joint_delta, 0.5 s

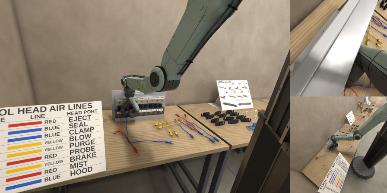R joints 31 25 57 -8 -83 111, 570 -298 54, 41 29 -87, -66 -57 -50, 10, tips 22 36 129, 24 77 131, 8 52 83, -13 50 73. Torso joints 830. Base. Camera 103 386 491, 41 -85 -32, -89 -45 6

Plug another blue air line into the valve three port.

R525416692499416464499t500500500i500500500m500500506r500498507 B500500500
